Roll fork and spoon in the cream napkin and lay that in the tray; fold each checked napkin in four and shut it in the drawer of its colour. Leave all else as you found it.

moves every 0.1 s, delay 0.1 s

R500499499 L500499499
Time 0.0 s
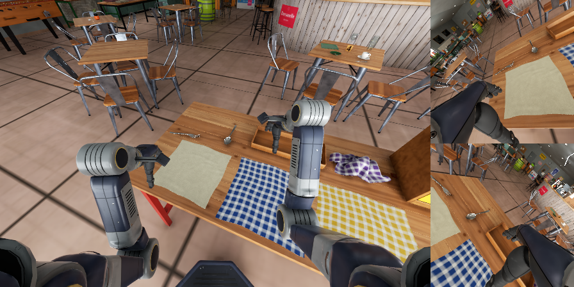C548 R551609358500600500501500600096t515488623i521606624m504606625r487607622l472604602e554618285 L446613325500600500499500400096t515512623i521394624m504394625r487393622l472396602e445629264 E501547

E491498
L500500499 E467494
E434487
E401481
E377476
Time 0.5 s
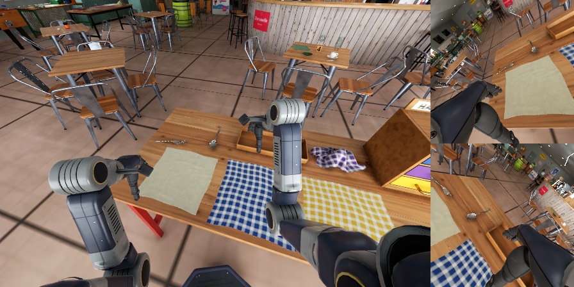C545 R521610366500600500478500598096t515488623i521606624m504606625r487607622l472604602e540619296 L426614311500600500522500402096t515512623i521394624m504394625r487393622l472396602e439630251 E488545

E367474
E373475
E393480
E426486
hold
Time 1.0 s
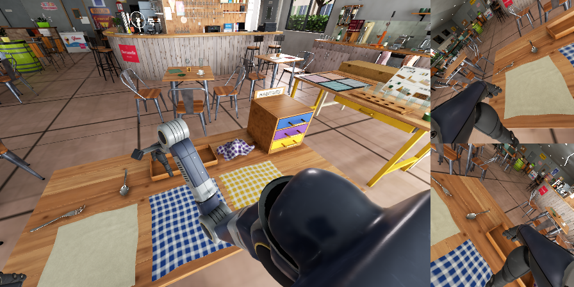C538 R435613352500600500425500566096t515488623i521606624m504606625r487607622l472604602e493621306 L391617251500600500575500434096t515512623i521394624m504394625r487393622l472396602e437632210 E452538

hold
hold
hold
hold
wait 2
B501502497
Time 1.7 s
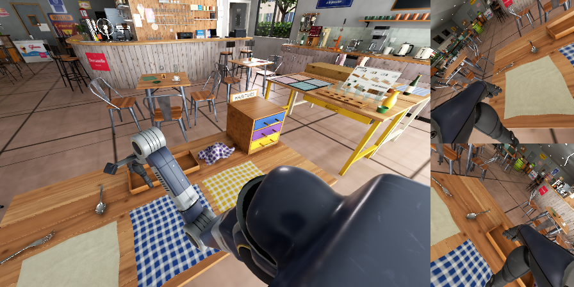C538 R428613348500600500421500562096t515488623i521606624m504606625r487607622l472604602e488622306 L390617245500600500579500438096t515512623i521394624m504394625r487393622l472396602e438633207 E448537

B506510488
B512520474
B519530461
B525538450
B529545441
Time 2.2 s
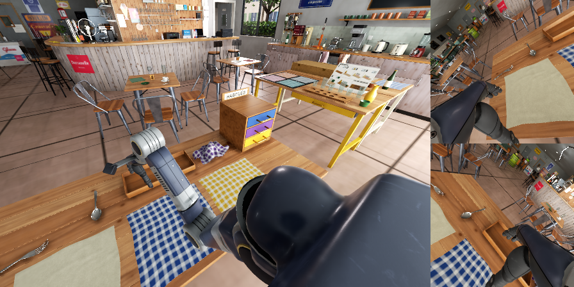C538 R427613348500600500421500562096t515488623i521606624m504606625r487607622l472604602e487622306 L389617245500600500579500438096t515512623i521394624m504394625r487393622l472396602e437633207 E448537

B533550434
B535553430
B536553428
B535552430
B533549435
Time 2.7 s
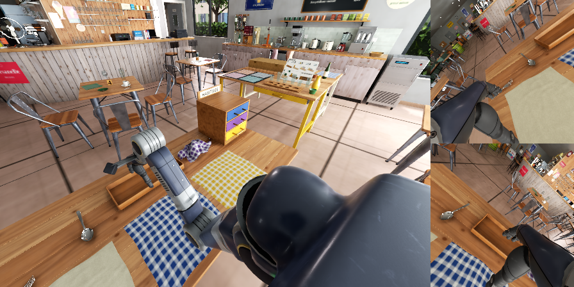C538 R428613349500600500421500562096t515488623i521606624m504606625r487607622l472604602e488622306 L390617245500600500579500438096t515512623i521394624m504394625r487393622l472396602e438633207 E448537

B529544442
B524537450
B518529462
B511519475
B505509488
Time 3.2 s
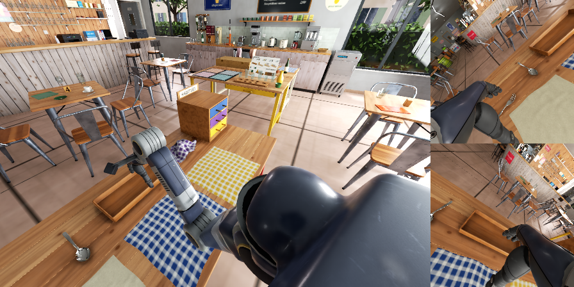C538 R429613348500600500421500562096t515488623i521606624m504606625r487607622l472604602e489622306 L391617245501600500579500438096t515512623i521394624m504394625r487393622l472396602e439633207 E448537

hold
hold
R501500500
hold
hold
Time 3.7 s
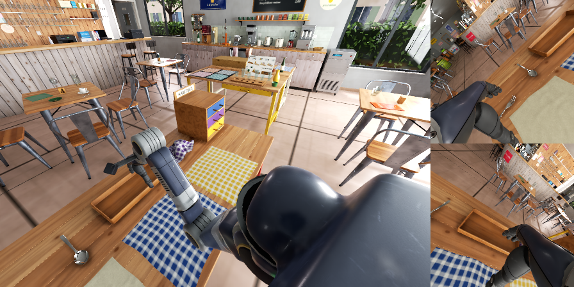C538 R428613348500600500421500562096t515488623i521606624m504606625r487607622l472604602e488622306 L390617245500600500579500438096t515512623i521394624m504394625r487393622l472396602e438633207 E448537

hold
hold
hold
E505501
E523506
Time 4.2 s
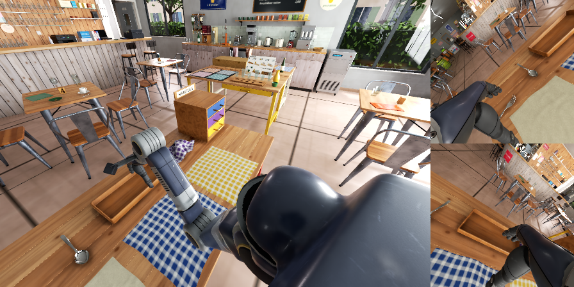C538 R428613348500600500421500562096t515488623i521606624m504606625r487607622l472604602e488622306 L390617245500600500578500438096t515512623i521394624m504394625r487393622l472396602e438633207 E449537

E553515
E587524
E617532
E636537
E644539
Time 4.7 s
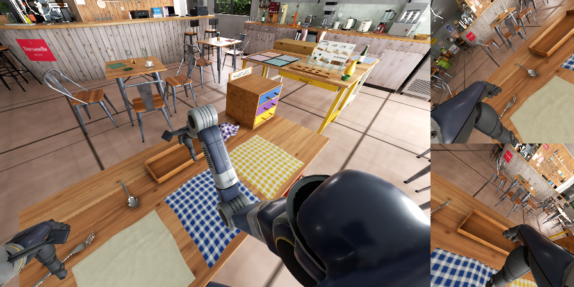C545 R490610368500600500457500590096t515488623i521606624m504606625r487607622l472604602e524619303 L409614293500600500543500409096t515512623i521394624m504394625r487393622l472396602e435630237 E475545

E638537
E619532
E590525
E554515
hold
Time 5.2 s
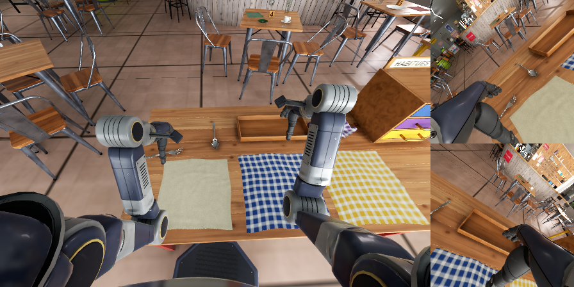C554 R570607351500600500516500599096t515488623i521606624m504606625r487607622l472604602e562615277 L461611334500600500484500401096t515512623i521394624m504394625r487393622l472396602e451627273 E510554

hold
hold
hold
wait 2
L503503503500503500500r500502500l500501501
L507506507501507501500t500493502i500503501m500502500r500505500l500503502
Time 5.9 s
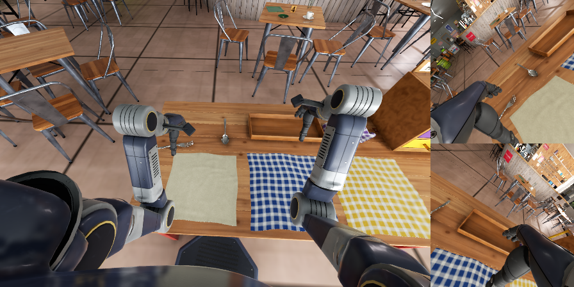C555 R574607348500600500519500598096t515488623i521606624m504606625r487607622l472604602e563615275 L465611335500600500480500402096t515512623i521394624m504394625r487393622l472396602e453626275 E512554

L509507509501509501500t500497501m500503500r500503500l500502501
L511508510502510501500t500493502i500504501r500504500l500503502
L512509512502511501500t500481504i500511503m500507501r500503500
L512511513502511501500t500496500i500505500m500505500r500505500l500503501
L513511514502512500500i500503500m500505500
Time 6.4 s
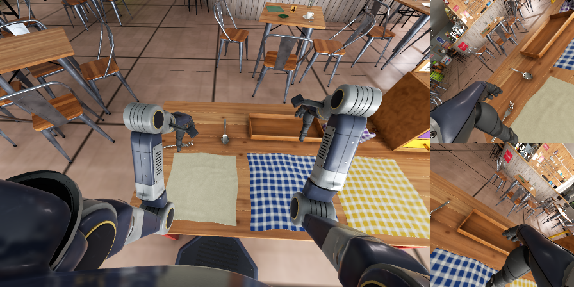C555 R574607348500600500519500598096t515488623i521606624m504606625r487607622l472604602e563615275 L470616342498600502463501407083t515498627i521402627m504399626r488400622l472400605e452627274 E512554

L515512515502513501500t500506497i500499498m500504499r500505500
L516512516502514501500t500501499i500500498m500504500l500502501
L516512516502515501500t500492501i500497499
L516512517503516501500t500496500i500498499m500503500r500503500l500503502
L517513517503516501500t500496500i500503500m500505500r500505500l500505502
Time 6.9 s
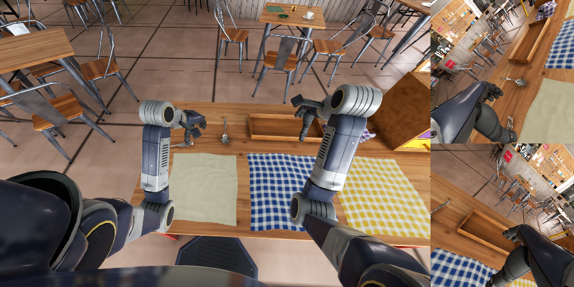C555 R574607348500600500519500598096t515488623i521606624m504606625r487607622l472604602e563615275 L479622351497600506439502420079t515498625i521403626m504405625r488405622l472404606e452626277 E512554

L517513517503516501500i500508499
L517514518502516501500t500492500i500503500r500503500
L517514518502516501500t501478499i500508501m500506500r500503500l500502501
L517514518503516501500t500497500i500504500m500505500r500505500l500504501
L517514517503516501500t500502500i500502500m500504500
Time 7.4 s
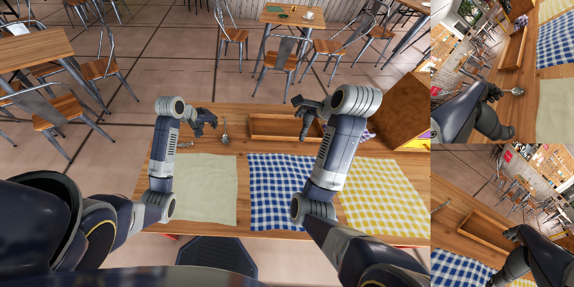C555 R574607348500600500519500598096t515488623i521606624m504606625r487607622l472604602e563615275 L488630362497599511418503443057t516484625i521412626m504412625r488411622l472409609e453623283 E512554

L517514517503515501500t499506500i500500499m500504500r500505500l500505500
L516513517503515501500i500503500
L516513516502515501500t500497500i500503500m500505500r500505500l500504500
L515512516502515501500i500504500
L514512515502514501500t500496500i500504500m500505500r500505500l500504500
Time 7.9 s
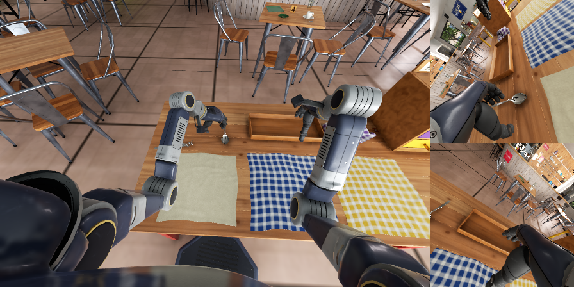C555 R574607348500600500519500598096t515488623i521606624m504606625r487607622l472604602e563615275 L497638371498599515405503469056t515488625i521415626m504419625r488418622l472416609e455618292 E512554

L514511514503513501500
L513510513503512501500t500496500i500504500m500505500r500504500l500505500
L512509512502511501500t500496500i500505500m500503500r500503500
L511509511501511501500t500496500i500505500m500504500r500505500l500505500
L510507510502510501500t500496500i500505500
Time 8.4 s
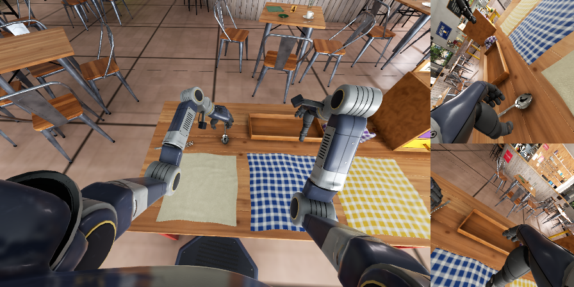C555 R574607348500600500519500598096t515488623i521606624m504606625r487607622l472604602e563615275 L504644380499598519400501492044t515483625i521422626m504425625r488424622l472422609e457611301 E512554

L509506509502508500500t500492498i500505499m500503499r500505500l500504500
L507505507501506500500t501480496i500511498m500506499
L505504505501505500500t500497500i500503500m500501500
L503502502501503500500t501489498i500507499m500504500
Lt499509502i500498501m500499501
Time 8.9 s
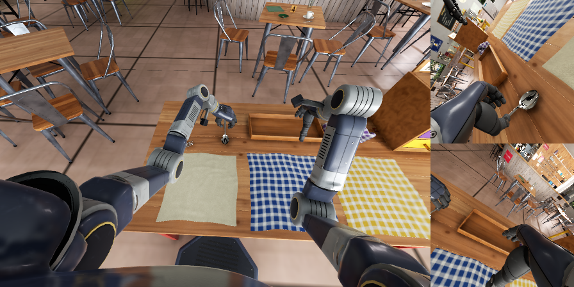C555 R574607348500600500519500598096t515488623i521606624m504606625r487607622l472604602e563615275 L509648384501598521400500506025t515470623i521431625m504430625r488429622l472427609e459606306 E512554

hold
L499499498500500500500
hold
L499503499
L500507499
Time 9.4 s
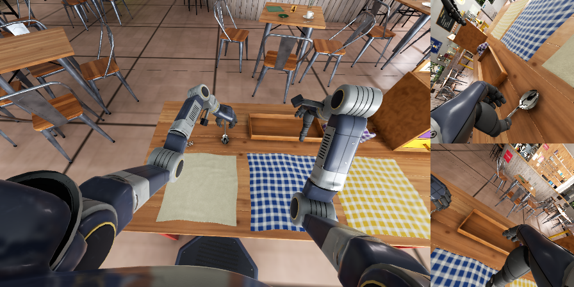C555 R574607348500600500519500598096t515488623i521606624m504606625r487607622l472604602e563615275 L509648384501598521400500506032t515477624i521430625m504429626r488429622l472427609e459606306 E512554

L500510499
L499512499
L499512499
L499512499
L500509499
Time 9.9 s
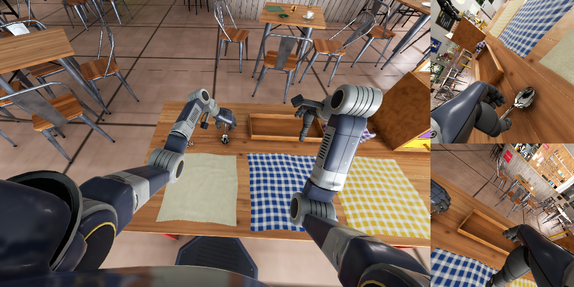C555 R574607348500600500519500598096t515488623i521606624m504606625r487607622l472604602e563615275 L508654384501598521400500506032t515477624i521430625m504429626r488429622l472427609e459606306 E512554

L500507499
hold
hold
hold
hold
hold
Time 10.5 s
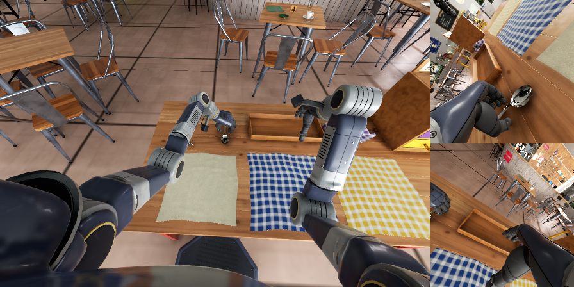C555 R574607348500600500519500598096t515488623i521606624m504606625r487607622l472604602e563615275 L509657384501598521400500506032t515477624i521430625m504429626r488429622l472427609e459607306 E512554

L499499498
hold
L499499498
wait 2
Lt500495500i500505500m500505500r500504500l501505500
Lt500494500r500505500
Li500506500m500506500r500505500l500505500
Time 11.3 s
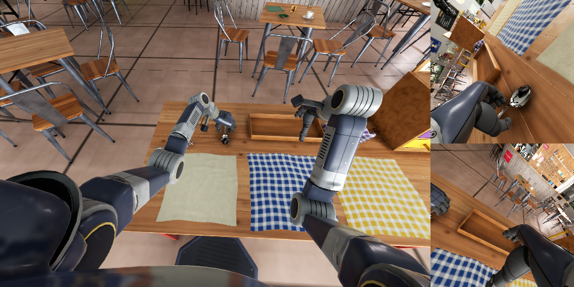C555 R574607348500600500519500598096t515488623i521606624m504606625r487607622l472604602e563615275 L508657384501598521400500506025t515473624i521433626m504433626r488433622l473430609e459607305 E512554

Lt500495500i500506500m500506500r500505500l500505500
Lt500496500i500506500m500506500r500505500l500505500
Lt500496500i500506500m500506500r500505500l500505500
Lt500495500i500506500m500506500r500505500l500505500
L500499499t500495500i500506500m500506500r500505500l500505500
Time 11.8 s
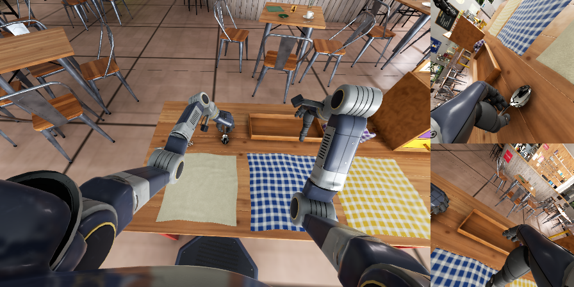C555 R574607348500600500519500598096t515488623i521606624m504606625r487607622l472604602e563615275 L508657384501598521400500506010t515467624i521442626m504442626r488440622l472438609e459607305 E512554

Lt500495500i500506500m500506500r500505500l500505500
Lt500495500i500506500m500506500r500505500l500505500
Lt500498499i500502499m500501499r500508500l500508500
Lt501492497i500504498m500501498r500507500l500507500
Lt502486495i500506497m500502498
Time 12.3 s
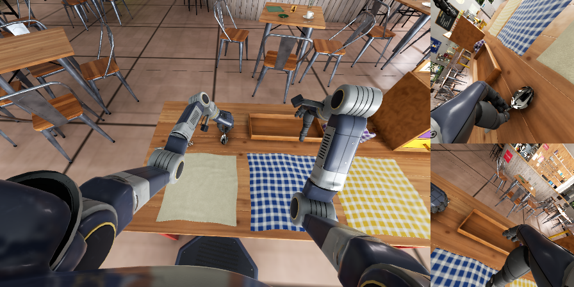C555 R574607348500600500519500598096t515488623i521606624m504606625r487607622l472604602e563615275 L508657384501598521400500506002t515464625i521447626m504446625r488450622l472448609e459607306 E512554

Lt502485495i499507497m500503498
Li499508496m500504498r500501500l501501500
L500498498i499509497m500505498
L500495498
L499492497m500504499l500501500
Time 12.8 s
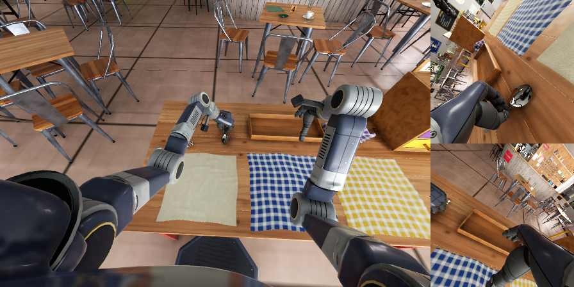C555 R574607348500600500519500598096t515488623i521606624m504606625r487607622l472604602e563615275 L509656384501598521400500506000t515459623i521447626m504448624r488452622l473450609e459607305 E512554

L499489497i499510496r500501500
L499487497t501496499i499508497m500502500
L499486496
L498487496
L498489497t501494498i500504499r500496500l500496500
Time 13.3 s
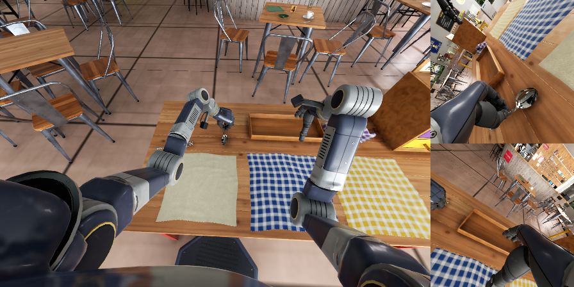C555 R574607348500600500519500598096t515488623i521606624m504606625r487607622l472604602e563615275 L508650382501598521400500506000t515458623i521451624m504450625r488453622l472451609e458608305 E512554

L499492498t501492497m500502499
L500495498t502490497i500505498r500497500l500497500
Lt502490497i499506498m500503499
hold
Li499507497
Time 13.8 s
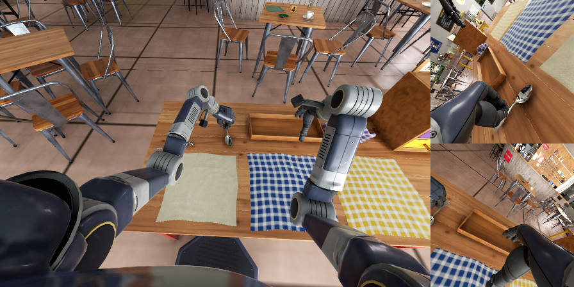C555 R574607348500600500519500598096t515488623i521606624m504606625r487607622l472604602e563615275 L508647382501598521400500506000t515455623i521450625m504450625r488449622l472447609e458608305 E512554

Li499507497
L501500500498497500500t501495498i500503498m501500499r500498500l500498500
L503501500495493500500t501502500i500497500m500497500r500496500l500496500
L505502500493491500500t500514502i501486501m500485502r500486501l500489500
L506502500492490500500t500508502i500493501m500494501r500495500l500495500
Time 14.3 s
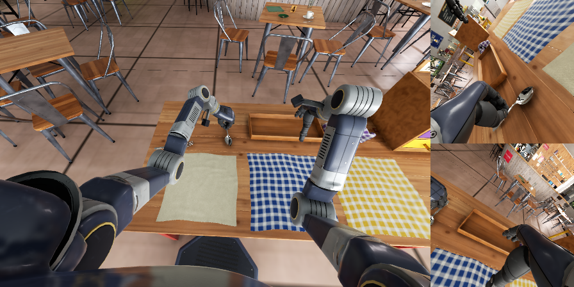C555 R574607348500600500519500598096t515488623i521606624m504606625r487607622l472604602e563615275 L509648382500599514400500497000t515458623i521447625m504445625r488444622l472443609e460607306 E512554

L505503499494492500500t500513501i500488500m500489500r500492499l500491500
L503504499496494500500t500512500i499489500m500491499r500491499l500491500
L502506499
L501507499499499499500t500506500l500494500
L500509499
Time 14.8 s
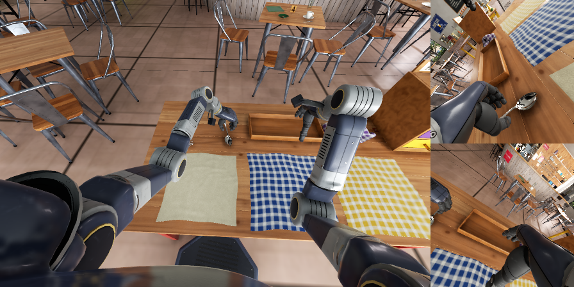C555 R574607348500600500519500598096t515488623i521606624m504606625r487607622l472604602e563615275 L511652382499600507401500488029t515475624i521431626m504431625r488431621l472430609e461605306 E512554

L500510500
L500511499
L500510499
L500508499
L500506499
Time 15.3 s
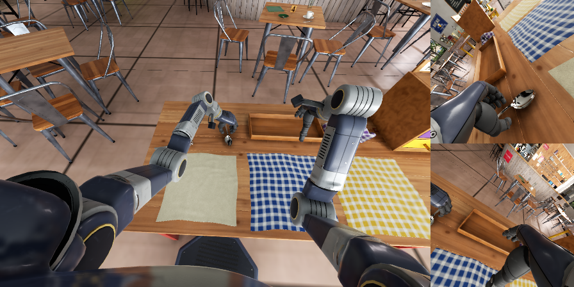C555 R574607348500600500519500598096t515488623i521606624m504606625r487607622l472604602e563615275 L511657382499600506401500488030t515476624i521430626m504431625r488431621l472429609e461605306 E512554

hold
L500500499
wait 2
L500498499t500497500i500502500m500501500r500504500l500503500
L500496499t501493499i500505499m500502500
Lt500498500i500502500m500501500r500503500
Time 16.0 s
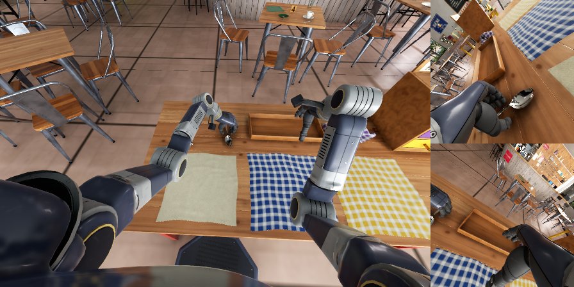C555 R574607348500600500519500598096t515488623i521606624m504606625r487607622l472604602e563615275 L512658382499600507401500488028t515474624i521432626m504431625r488432621l472430609e461605306 E512554

Lt500495499i500503499m500502499
Lt500501500i500501500m500502500
Lt500497500i500502500m500501500
Lt500499501i500502501m500502501r500503500l500504500
Lt500497500i500504500m500505500r500505500l500506500
Lt500496500i500505500l501506500
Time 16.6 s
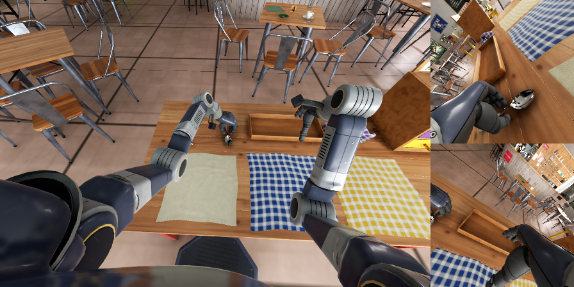C555 R574607348500600500519500598096t515488623i521606624m504606625r487607622l472604602e563615275 L512658382499600507401500488018t515469624i521437626m504435626r488437621l472435609e461605306 E512554

Lt500496500i500506500m500506500r500505500l501506500
Lt500496500i500505500m500505500r500505500l500506500
Lt500496500i500506500m500505500r500505500l500506500
Lt500496500i500506500m500506500r500505500l500506500
Lt500496500i500506500m500505500r500505500l500505500
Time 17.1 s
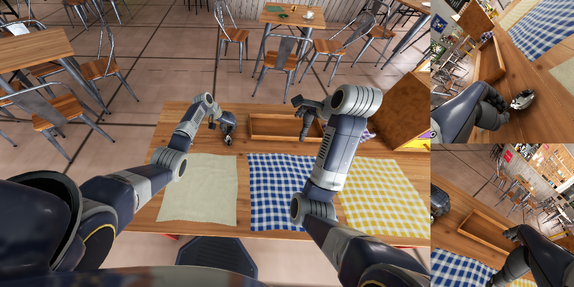C555 R574607348500600500519500598096t515488623i521606624m504606625r487607622l472604602e563615275 L512658382499600507401500488004t515464624i521445626m504443626r488444622l472444610e461605306 E512554

Lt499500500m500501500r500506500
Lt500495498i500503498m500500499r500505500l500503500
Lt501490496i500504497m501501498
Li500503498
Lt501492498i500504499m500503499r500501499l500502500
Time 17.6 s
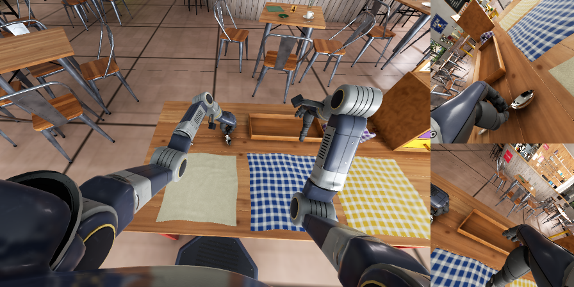C555 R574607348500600500519500598096t515488623i521606624m504606625r487607622l472604602e563615275 L512658382499600507401500488000t516461623i521447625m504445625r488450622l472449610e461605306 E512554

Li500506499r500501499
Lt500495499i499506498
Li499506498
Lt500494498
hold
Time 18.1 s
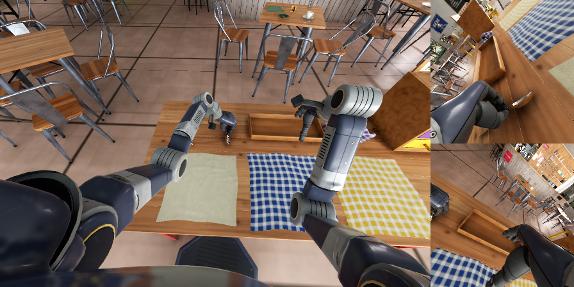C555 R574607348500600500519500598096t515488623i521606624m504606625r487607622l472604602e563615275 L512658382499600507401500488000t516460624i521449625m504447624r488451621l472450610e461605306 E512554

L499496499
L499493498
L498491498
L498490497
L499489497
L499490498
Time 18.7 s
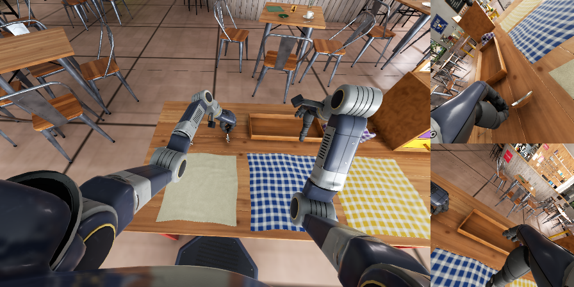C555 R574607348500600500519500598096t515488623i521606624m504606625r487607622l472604602e563615275 L511654382499600507401500488000t516460624i521449625m504447624r488451621l472450610e461606306 E512554

L499492498
L499493498
hold
hold
hold
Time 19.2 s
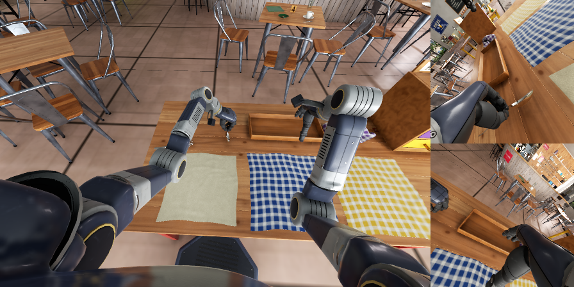C555 R574607348500600500519500598096t515488623i521606624m504606625r487607622l472604602e563615275 L511651381499600507401500488000t516460624i521449625m504447624r488451621l472450610e461606306 E512554

L498498495500496500500
L496496491500493500500
L494495487500491500500
L493494486500490500500
L493493485500488500500
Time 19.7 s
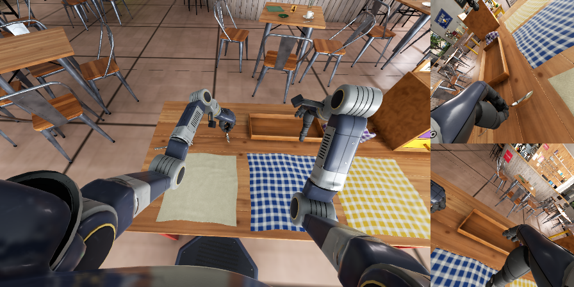C555 R574607348500600500519500598096t515488623i521606624m504606625r487607622l472604602e563615275 L509649378499600507403500477000t516460624i521449625m504447624r488451621l472450610e459613299 E512554

L492493485500487500500
L492494483500487500500
L492494482500486500500
L492494481500486501500
L492494481500486501500
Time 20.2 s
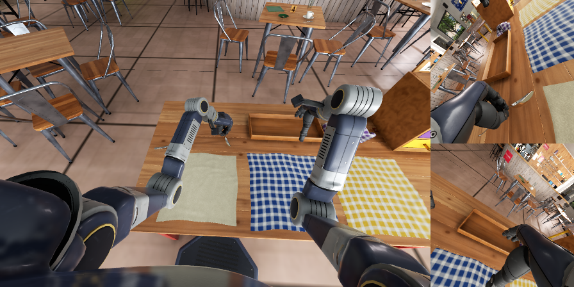C555 R574607348500600500519500598096t515488623i521606624m504606625r487607622l472604602e563615275 L505646369497600507411501454000t516460624i521449625m504447624r488451621l472450610e457621287 E512554

L492495481500486500500
L491495481499486500500
L491496481499486500500
L491498482500486500500
L490499482500486500500
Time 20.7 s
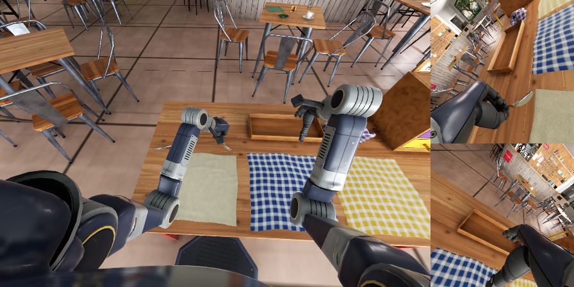C555 R574607348500600500519500598096t515488623i521606624m504606625r487607622l472604602e563615275 L501644359495600505427500432000t516460623i521449625m504447624r488451621l472450610e455626275 E512554

L490499481500486500500
L490501479500485501500
L489502477500484501500
L487502476500484500500
L487502476500483500500
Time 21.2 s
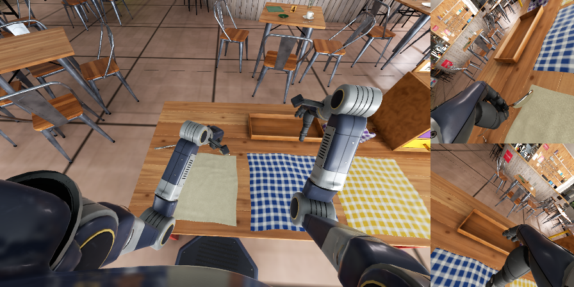C555 R574607348500600500519500598096t515488623i521606624m504606625r487607622l472604602e563615275 L495644348494600504449500414000t516460623i521449625m504447624r488451621l472450610e451629262 E512554

L487503477499483500500
L488504477499484500500
L489504478500485500500
L490504480500487500500
L490504483500489501500
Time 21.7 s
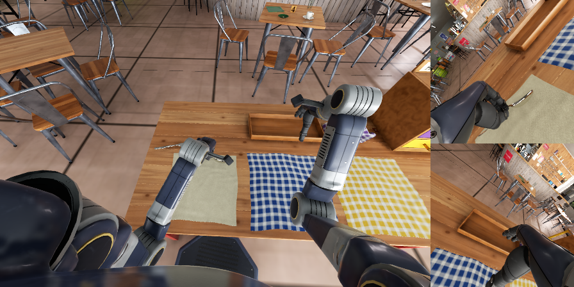C555 R574607348500600500519500598096t515488623i521606624m504606625r487607622l472604602e563615275 L488646336494600502478500403000t516460623i521449625m504447624r488451621l472450610e446630250 E512554

L491504485500490501500
L494504488500493500500t499495498
L496504491500496500500
L497506494499498500500
L498507496
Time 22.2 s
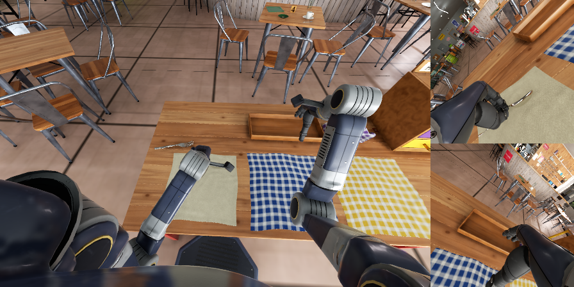C555 R574607348500600500519500598096t515488623i521606624m504606625r487607622l472604602e563615276 L485649330493600501491500400000t515459623i521449625m504447624r488451621l472450610e443629245 E512554

L499508497
L499509498
L499509498
L499508498
L499507498
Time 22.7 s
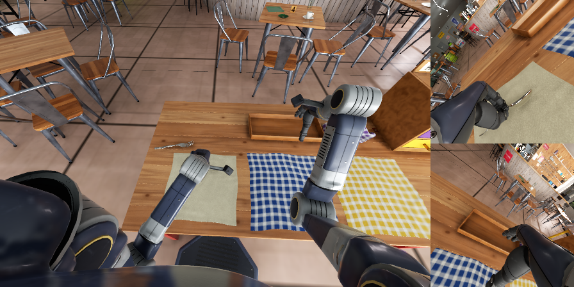C555 R574607348500600500519500598096t515488623i521606624m504606625r487607622l472604602e563615276 L485654329493600500491500400000t515459623i521450625m504447624r488451621l472450610e442629242 E512554

L499505499
L499502499t501495499
hold
hold
hold
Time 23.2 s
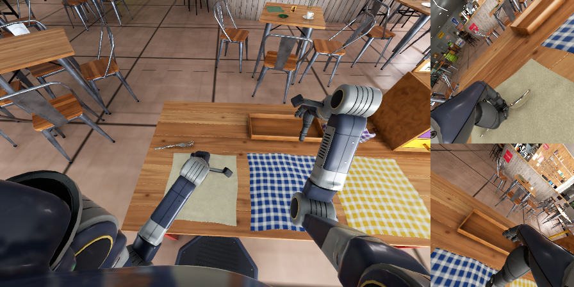C555 R574607348500600500519500598096t515488623i521606624m504606625r487607622l472604602e563615276 L484656329493600500491500400000t515459623i521450625m504447624r488451621l472450610e442629241 E512554

Lt500496499i500503499
Lt500499500i500501500
Lt500501500i500499500m500499500r500499500l500499500
Lt500502500i500498500m500497500r500497500l500497500
Lt500503500i500496500m500496500r500496500l500496500
Li500497500
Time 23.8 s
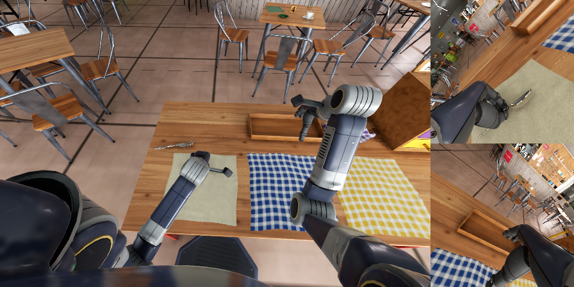C555 R574607348500600500519500598096t515488623i521606624m504606625r487607622l472604602e563615276 L484656329493600500491500400000t515461624i521448625m504445624r488449621l472449610e442629241 E512554

Lr500498500l500498500
Lt500501499
Lt500503499i500496499m500497500r500496500l500497500
Lt500507499i500491499m500495500r500491501l500489500
Lt500507501i500492500m500495501r500491501
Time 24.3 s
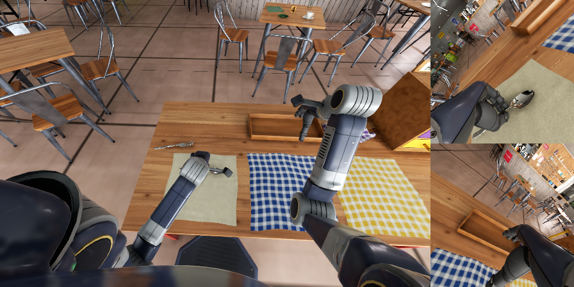C555 R574607348500600500519500598096t515488623i521606624m504606625r487607622l472604602e563615276 L484656329493600500491500400007t515465623i521444625m504442624r488445621l472445610e442629241 E512554

Lt500503501i500495501
Lt500505501i500495501m500494501r500493500l501493500
hold
hold
hold
